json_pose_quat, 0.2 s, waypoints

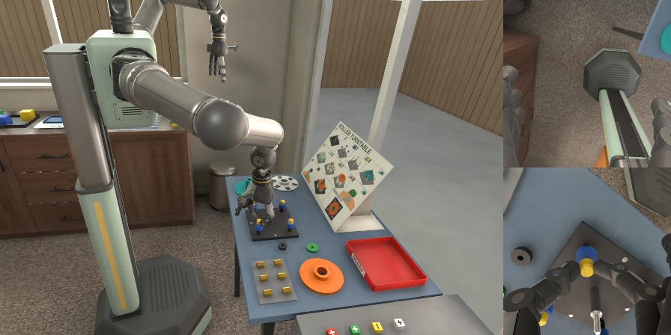R 394 -357 75, 0 0 -100, -50 87 0, 11, tips 0 -15 145, 23 78 145, 0 13 147, -23 86 142. L 421 269 415, 0 0 -100, 0 -100 0, 126, tips 0 76 145, 23 -74 147, 0 -74 147, -23 -74 147. Base. Camera 91 -1064 696, 31 82 -48, 94 -34 4
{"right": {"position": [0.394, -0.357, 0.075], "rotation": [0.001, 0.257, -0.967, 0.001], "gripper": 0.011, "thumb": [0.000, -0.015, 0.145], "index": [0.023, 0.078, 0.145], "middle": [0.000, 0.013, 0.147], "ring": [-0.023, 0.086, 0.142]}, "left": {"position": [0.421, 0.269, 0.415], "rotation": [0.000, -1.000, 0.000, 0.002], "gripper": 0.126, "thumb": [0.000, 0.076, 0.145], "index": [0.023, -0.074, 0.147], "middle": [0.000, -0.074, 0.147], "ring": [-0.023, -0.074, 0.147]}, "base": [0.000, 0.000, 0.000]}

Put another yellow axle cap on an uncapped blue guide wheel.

{"right": {"position": [0.394, -0.357, 0.073], "rotation": [0.001, 0.256, -0.967, 0.001], "gripper": 0.000, "thumb": [0.000, -0.009, 0.143], "middle": [0.000, 0.003, 0.143], "ring": [-0.023, 0.089, 0.140]}, "left": {"position": [0.420, 0.269, 0.415], "rotation": [0.000, -1.000, 0.000, 0.001]}}
